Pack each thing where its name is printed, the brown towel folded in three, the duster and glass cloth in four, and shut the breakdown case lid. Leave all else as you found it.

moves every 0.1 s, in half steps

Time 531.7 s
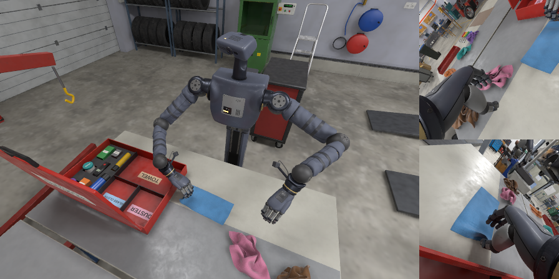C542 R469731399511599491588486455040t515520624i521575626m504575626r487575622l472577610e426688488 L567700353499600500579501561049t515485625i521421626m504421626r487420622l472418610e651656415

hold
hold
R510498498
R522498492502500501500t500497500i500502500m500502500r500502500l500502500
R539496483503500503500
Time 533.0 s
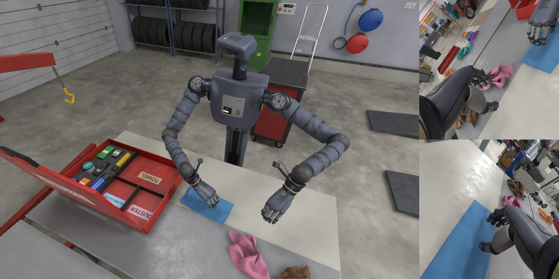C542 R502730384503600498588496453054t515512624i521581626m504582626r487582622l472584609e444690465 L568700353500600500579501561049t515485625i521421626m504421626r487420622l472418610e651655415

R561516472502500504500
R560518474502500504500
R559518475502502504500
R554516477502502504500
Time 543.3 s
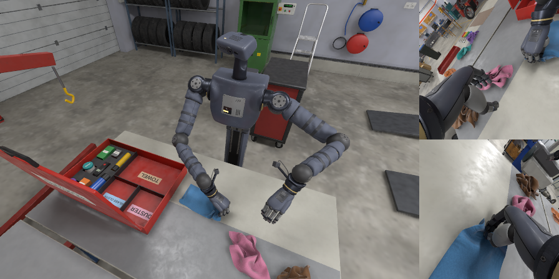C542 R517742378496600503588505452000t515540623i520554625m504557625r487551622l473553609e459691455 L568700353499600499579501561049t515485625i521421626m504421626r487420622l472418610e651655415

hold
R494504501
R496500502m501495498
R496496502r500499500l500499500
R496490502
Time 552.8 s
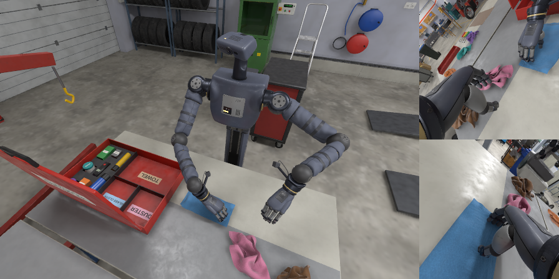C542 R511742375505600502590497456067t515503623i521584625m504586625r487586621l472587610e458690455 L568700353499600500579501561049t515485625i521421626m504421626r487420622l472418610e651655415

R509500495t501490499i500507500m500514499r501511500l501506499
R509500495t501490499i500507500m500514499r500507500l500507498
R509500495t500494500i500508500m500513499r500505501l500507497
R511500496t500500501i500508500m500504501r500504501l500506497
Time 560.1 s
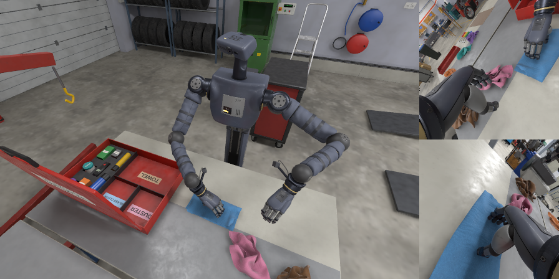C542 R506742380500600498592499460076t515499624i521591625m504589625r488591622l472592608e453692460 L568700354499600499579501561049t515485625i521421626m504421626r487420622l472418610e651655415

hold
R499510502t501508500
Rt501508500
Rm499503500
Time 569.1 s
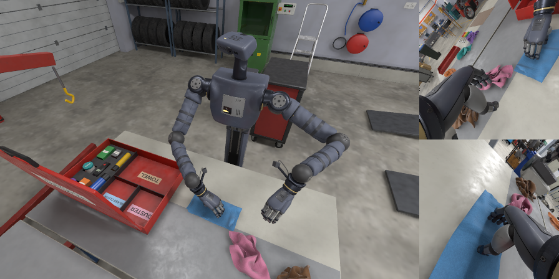C542 R506742380500600498592499460072t515503625i521590625m504590625r488591622l472592608e453692460 L568700354499600499579501561049t515485625i521421626m504421626r487420622l472418610e651655415

hold
R497510503
hold
R500512503
Rt500501500m500500501
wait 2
R497512503
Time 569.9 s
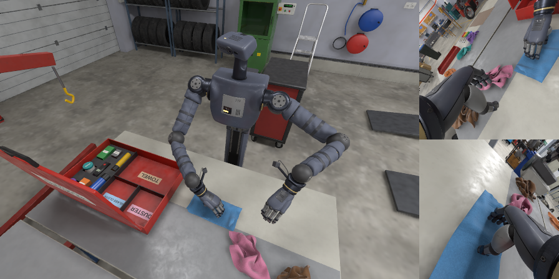C542 R506742380500600498592499460072t515503625i521590626m504590626r488591622l472592608e453692460 L568700354499600499579501561049t515485625i521421626m504421626r487420622l472418610e651655415

Rm500501500
hold
hold
Rt501502500
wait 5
Rt501501500
hold
hold
hold
hold
R499514502m499500501
R499512502
hold
Rt501502500
Rm500501500
hold
hold
hold
hold
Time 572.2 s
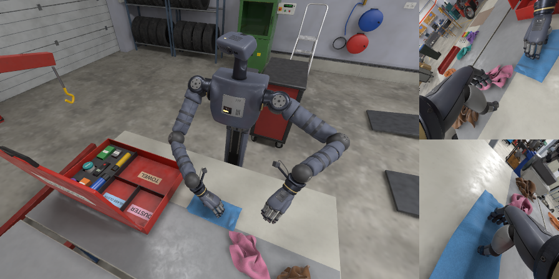C542 R506742380500600498592499460072t515503624i521590625m504590625r488591622l472592608e453692460 L568700354499600499579501561049t515485625i521421626m504421626r487420622l472418610e651655415

Rt501502501
hold
hold
hold
hold
Rm501501501
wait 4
Rm500501500
hold
hold
Rt501502500
R497510503
hold
R500512503
Rm499500501
hold
hold
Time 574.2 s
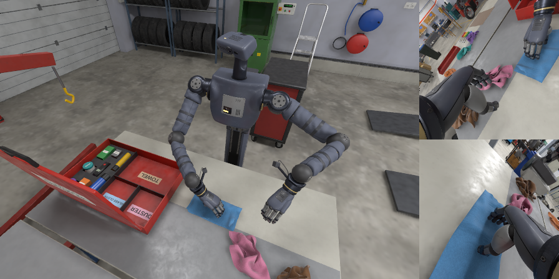C542 R506742380500600498592499460072t515503624i521590625m504590625r488591622l472592608e453692460 L568700354499600499579501561049t515485625i521421626m504421626r487420622l472418610e651655415

hold
hold
hold
Rm500501500
hold
hold
hold
Rm501501500
hold
R499510502
hold
hold
Rm500500501
R499512502
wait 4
R497510503
hold
hold
R500512503
hold
hold
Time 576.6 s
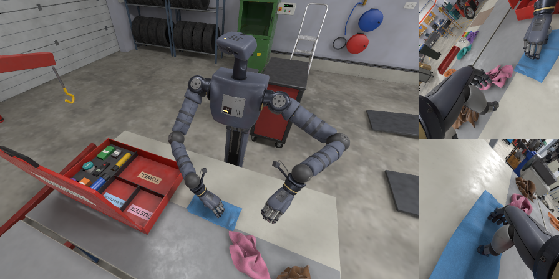C542 R506742380500600498592499460072t515503624i521590625m504590625r488591622l472592608e453692460 L568700354499600499579501561049t515485625i521421626m504421626r487420622l472418610e651655415

R499510502
hold
hold
hold
R499512502m499500500
hold
hold
R499510502
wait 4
Rt501502501
Rm501500500
hold
hold
hold
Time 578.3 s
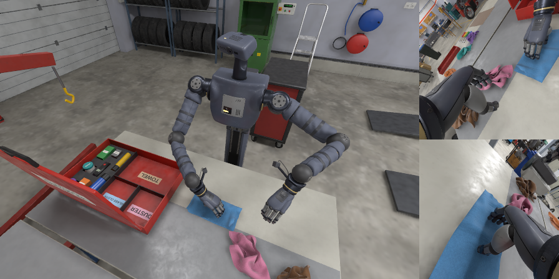C542 R506742380500600499592500460072t515503625i521590625m504590625r488591622l472592608e453692460 L568700353499600499579501561049t515485625i521421626m504421626r487420622l472418610e651655415

Rt501502500
hold
hold
hold
Rt501502500
hold
hold
Rm500500501
Rt501502500
hold
hold
hold
Rm499500500
hold
hold
hold
hold
hold
R499508502
hold
R499510502
Rm501500501
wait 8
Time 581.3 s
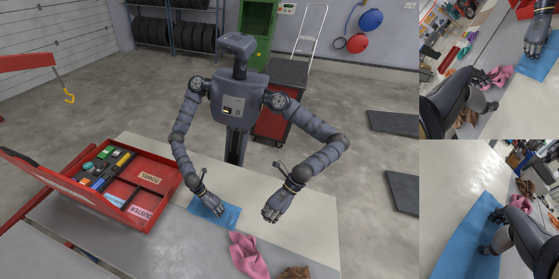C542 R506742380500600498592499460072t515503624i521590625m504590626r488591622l472592608e453692460 L568700353499600499579501561049t515485625i521421626m504421626r487420622l472418610e651655415

Rm500500499
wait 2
Rt500501500
Rm500500501
hold
R499508502
hold
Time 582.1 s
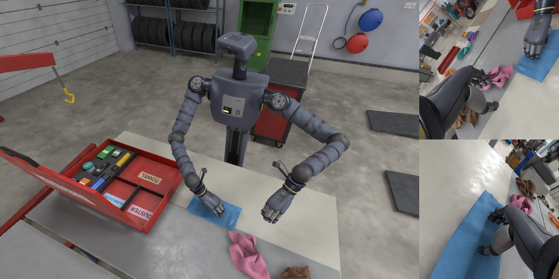C542 R506742380500600498592499460072t515503624i521590625m504590625r488591622l472592608e453692460 L568700354499600499579501561049t515485625i521421626m504421626r487420622l472418610e651656415

hold
R499510502
hold
Rt501502501
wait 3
Rm499500500
R497508503
hold
R499510502
Rt501501500
R499508502m500500501
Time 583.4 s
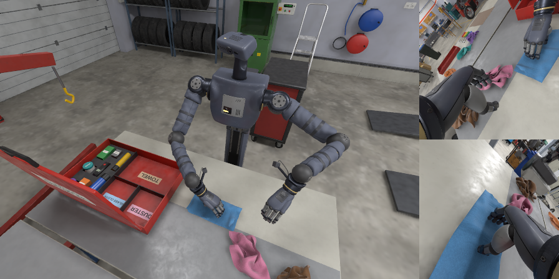C542 R506742380500600498592499460072t515504625i521590625m503590626r488591622l472592608e453692460 L568700353499600499579501561049t515485625i521421626m504421626r487420622l472418610e651655415

Rt501500500
Rm501500501
Rm501500500
R499510502
hold
Rt501501499
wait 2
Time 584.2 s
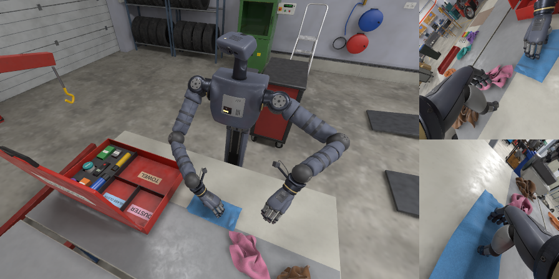C542 R506742380500600498592499460072t515503624i521590625m504590625r488591622l472592608e453692460 L568700353499600499579501561049t515485625i521421626m504421626r487420622l472418610e651655415

hold
hold
hold
Rt500500501
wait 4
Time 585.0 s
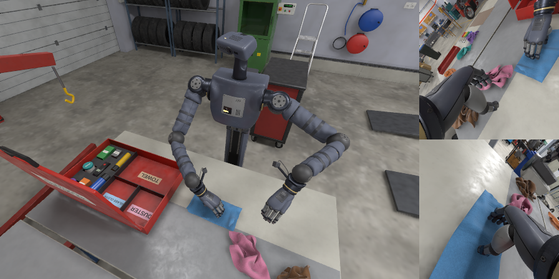C542 R506742380500600498592499460072t515503624i521590625m504590625r488591622l472592608e453692460 L568700353499600499579501561049t515485625i521421626m504421626r487420622l472418610e651655415

hold
hold
hold
hold
hold
Rm500501501
Rt501501500
hold
hold
hold
hold
Rm500501500
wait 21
Rm499500500
hold
hold
hold
hold
hold
hold
Rm501500500
hold
hold
hold
Rt500500501
hold
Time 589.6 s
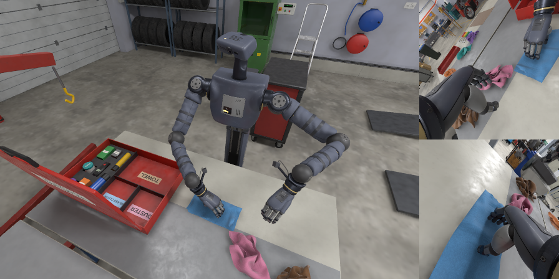C542 R506742380500600498592499460072t515503624i521590625m504590625r488591622l472592608e453692460 L568700353499600499579501561049t515485625i521421626m504421626r487420622l472418610e651655415

hold
hold
Rt501500500
Rt501500499m500501501
hold
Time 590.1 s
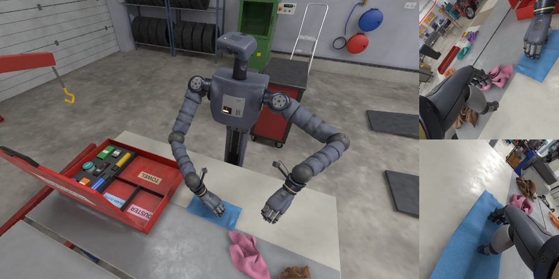C542 R506742380500600499592500460072t515503625i521590625m504590625r488591622l472592608e453692460 L568700353499600499579501561049t515485625i521421626m504421626r487420622l472418610e651655415

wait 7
Rm499500500
R499510502
hold
hold
Rt501501501
hold
hold
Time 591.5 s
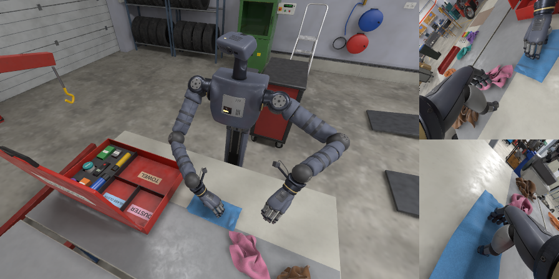C542 R506742380500600498592499460072t515503625i521590625m504590625r488591622l472592608e453692460 L568700354499600499579501561049t515485625i521421626m504421626r487420622l472418610e651655415

Rm500501501
hold
hold
Rt501501500
Rm501501500
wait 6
Rt501501499m500501500
hold
hold
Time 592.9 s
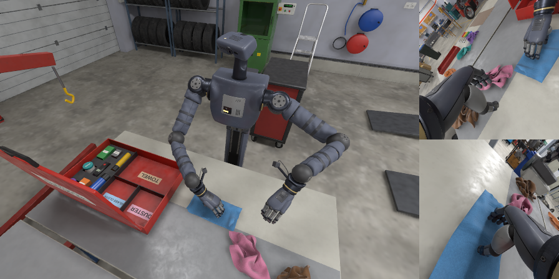C542 R506742380500600498592499460072t515503624i521590625m504591625r488591622l472592608e453692460 L568700353499600499579501561049t515485625i521421626m504421626r487420622l472418610e651656415

hold
hold
Rt500501501
Rm499500501
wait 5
Rt501501500
hold
hold
Rm501500500
hold
R499512502
hold
R497510503t501502501
hold
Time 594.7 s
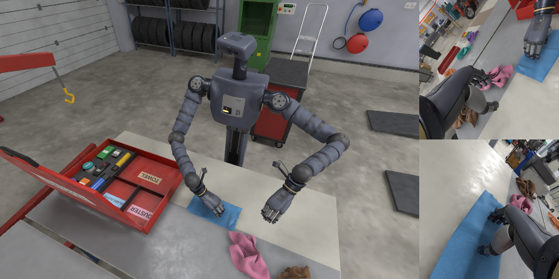C542 R506742380500600498592499460072t515503625i521590625m504590625r488591622l472592608e453692460 L568700353499600499579501561049t515485625i521421626m504421626r487420622l472418610e651655415

Rm500501501
hold
hold
Rt501501500
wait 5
Rm500500499
Rt501501499
hold
hold
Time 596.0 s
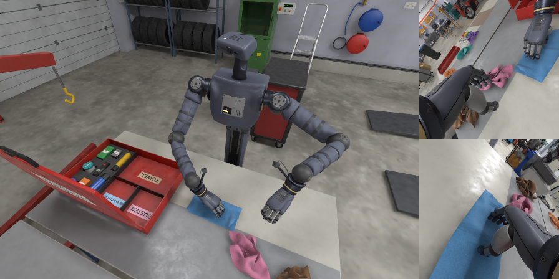C542 R506742380500600498592499460072t515503624i521590625m504591625r488591622l472592608e453692460 L568700353499600499579501561049t515485625i521421626m504421626r487420622l472418610e651656415

hold
Rm500500501
hold
Rt501500501
hold
R499512502m500499501
R499512502
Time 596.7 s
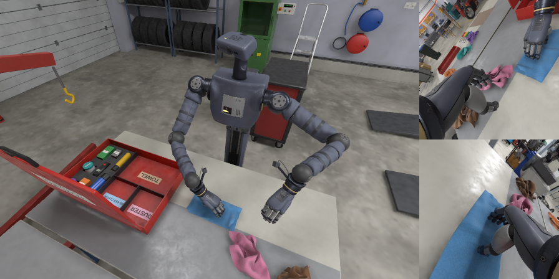C542 R506742380500600498592499460072t515503624i521590625m504590625r488591622l472592608e453692460 L568700354499600499579501561049t515485625i521421626m504421626r487420622l472418610e651655415

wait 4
R497510503t501502500
Rm499501500
R497512503
hold
hold
hold
Rt502501501
R499510502m501500500
hold
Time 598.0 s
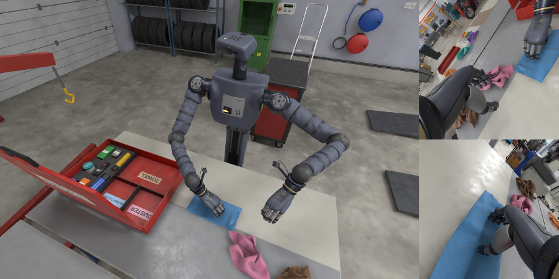C542 R506742380500600498592499460072t515503625i521590625m504590625r488591622l472592608e453692460 L568700353499600499579501561049t515485625i521421626m504421626r487420622l472418610e651655415

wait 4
Rt502501500
R499512502
Rm500500501
hold
hold
Rt501501500
R497510503
hold
R499512502
hold
hold
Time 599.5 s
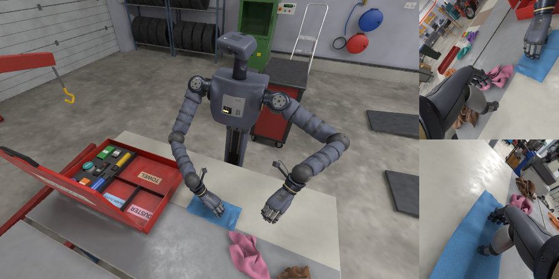C542 R506742380500600498592499460072t515503624i521590626m504590626r488591622l472592608e453692460 L568700354499600499579501561049t515485625i521421626m504421626r487420622l472418610e651655415

hold
R497510503m500501500
Rt501502500
hold
hold
hold
R499512502
hold
Rt501501500
R499510502
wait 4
R499512502
hold
Rm499500501
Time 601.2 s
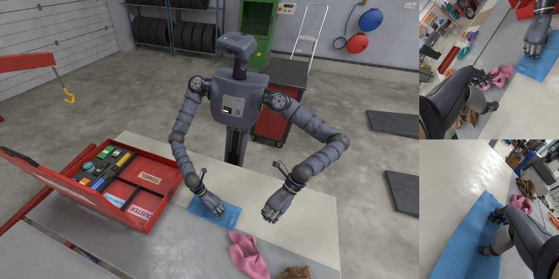C542 R506742380500600498592499460072t515503624i521590626m504590625r488591622l472592608e453692460 L568700354499600499579501561049t515485625i521421626m504421626r487420622l472418610e651655415

R499510502t501501501
hold
hold
hold
hold
hold
hold
hold
Rm501500500
hold
hold
hold
Rt501502500m500501500
hold
hold
hold
Rt501501500
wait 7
Rm499500500
hold
hold
hold
hold
hold
hold
Rm500500501
hold
hold
hold
hold
Rt501502500
hold
Rm501501500
hold
hold
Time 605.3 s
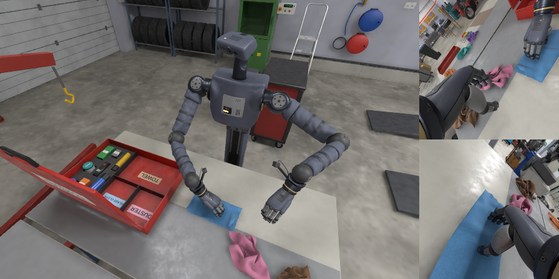C542 R506742380500600498592499460072t515503624i521590625m504591625r488591622l472592608e453692460 L568700353499600499579501561049t515485625i521421626m504421626r487420622l472418610e651655415

hold
hold
R498500499500500500500t500502501
hold
hold
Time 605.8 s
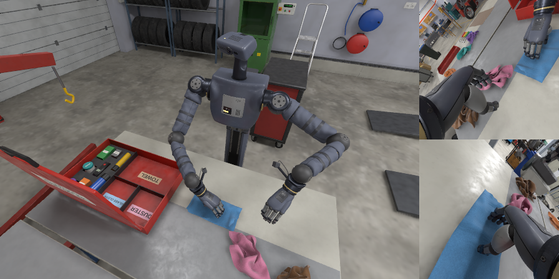C542 R506742380500600498592499460071t516504625i521590625m505591625r488591622l472592608e453692460 L568700353499600500579501561049t515485625i521421626m504421626r487420622l472418610e651656415

Rm499499500
hold
R500500500
Rt500500499
hold
Rt499499499
hold
Rt500499500
hold
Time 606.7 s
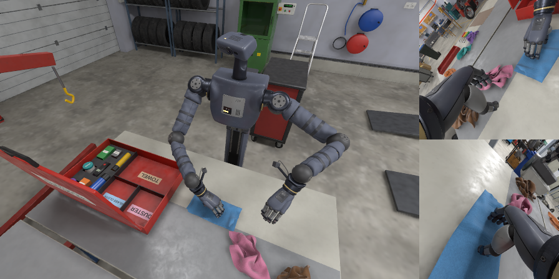C542 R506742380500600498592499460072t515504624i521590625m504590625r488591622l472592608e453692460 L568700353499600500579501561049t515485625i521421626m504421626r487420622l472418610e651655415

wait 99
R500500503r500499500
Rt500497500i500503500m500503500r500503500l500503499
R500502503503500500500t500495500i500505500m500505500r500505500l500505498
hold
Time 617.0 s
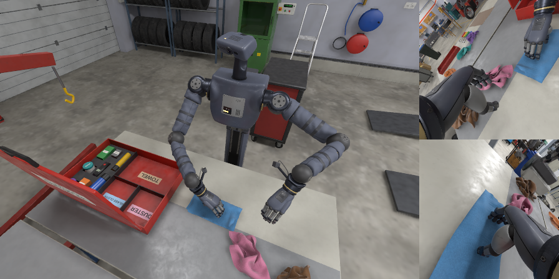C542 R506742380500600499592499460079t515500624i521594626m504593625r488595622l472596607e453692460 L568700353499600500579501561049t515485625i521421626m504421626r487420622l472418610e651655415

R500500500500500500500
Rm500503500
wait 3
R500502500m501501500
R500506500
R502508501
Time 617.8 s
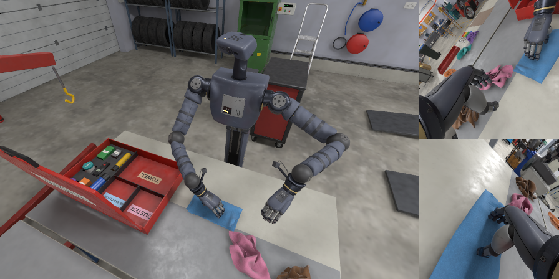C542 R506742380500600499592499460082t515498624i521595626m504595625r488596622l472596606e453692460 L568700353499600500579501561049t515485625i521421626m504421626r487420622l472418610e651655415

R500510503
Rt500500501
R499510502m500501501
Rt500507501i500499500m500499501r500494500l500495502
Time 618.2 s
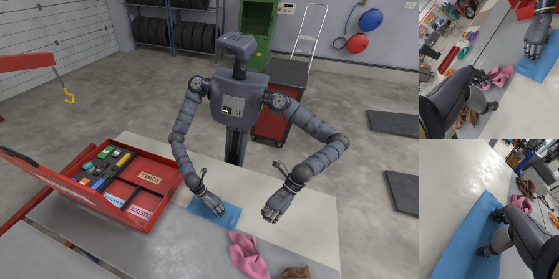C542 R506742380500600498592499460082t515498625i521595626m504595625r488595622l472596607e453692460 L568700353499600499579501561049t515485625i521421626m504421626r487420622l472418610e651655415

Rt500518500i500493501m500495500
R499512502t501532498i499485501m500492500
Rt502539495i499482500m500489499
Rt502528496i500485499m500490500r500495500l500497500
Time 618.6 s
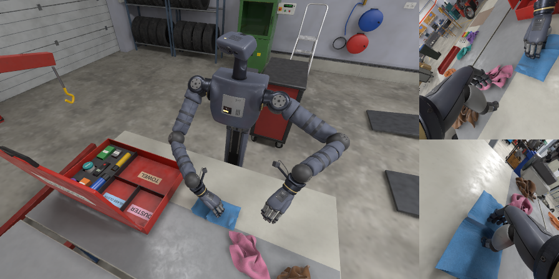C542 R506742380500600499592499460046t515525624i520584626m504587625r488590622l473590609e453692460 L568700354499600499579501561049t515485625i521421626m504421626r487420622l472418610e651656415

R499512502t501510497i500487498m500489499r500487500l500489500
Rt500498500i501489498m500489499r500483500l500486500
Rt499495502m500492500r500486500l500488499
Rt499493502i500497500l499493499
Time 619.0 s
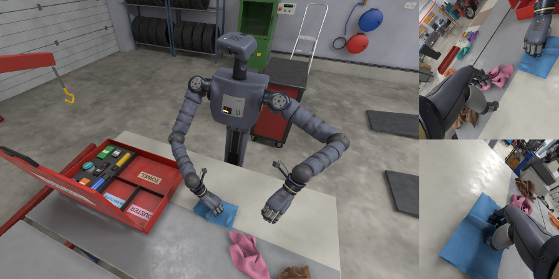C542 R507742380501600498592498460024t516534622i521571624m504574624r488572622l473574609e453692460 L568700353499600500579501561049t515485625i521421626m504421626r487420622l472418610e651656415

Rt499494502r500496500l500496500
Rt500494502i500500501m500498501r500497500l500497500
Rt500494502i500501501
Rr500498500l500498500
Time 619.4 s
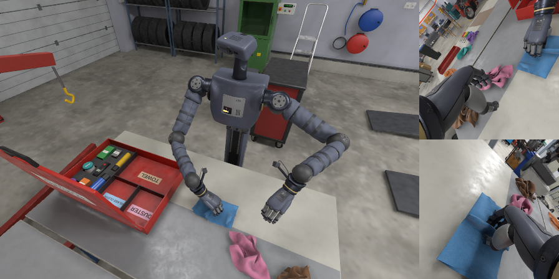C542 R507742380501600498592499460027t515530623i521571625m504572625r488568622l473570609e453692460 L568700353499600499579501561049t515485625i521421626m504421626r487420622l472418610e651655415

Rt500493501i500502500m500501500r500501500l500501500
Rt499486502i500509501m500507501r499510501l500506501
Rt500478502i500516501m500515501r500517501l500519500
Rt500477501i500517500m500516500r500519500l500520499
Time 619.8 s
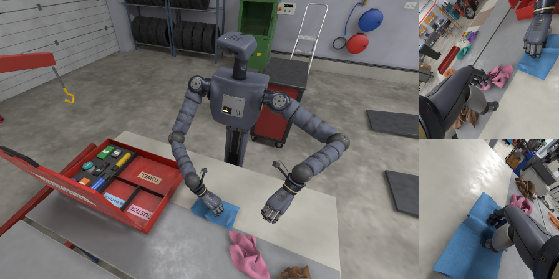C542 R507742380500600498592499460049t515518625i521582626m504582626r488581623l472584610e453692460 L568700354499600499579501561049t515485625i521421626m504421626r487420622l472418610e651655415

Rt500479499i500514499m500513499
Rt500483498i500506499m500509499
Rt501487499i500501500r500502499
R496510502
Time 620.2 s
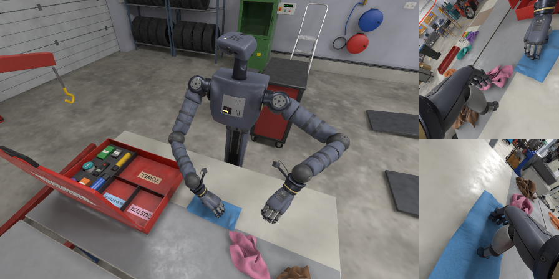C542 R507742380500600499592499460079t515498623i521591625m504592624r488590622l473590609e453692460 L568700353499600499579501561049t515485625i521421626m504421626r487420622l472418610e651656415

Rt500507502i500496501m500499501r500495500l500497500
Rt501526500i500488500m500493500
Rt502540497i500481500m500489500
R499512502t503541493i500481498m500490499
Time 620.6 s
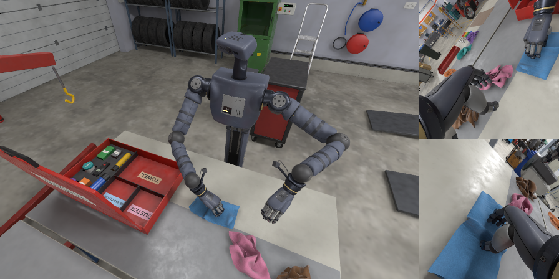C542 R506742380500600499592500460041t516525623i521578625m504584625r488585622l474584611e453692460 L568700354499600499579501561049t515485625i521421626m504421626r487420622l472418610e651655415

Rt503531492i500482497m500487499r500492500l499495499
Rt501511497i500486498m500487499r500486500l499489499
Rt499499501i500493499m500492500r500489500
Rt498485505i500505501m500502501r500498500l499501499
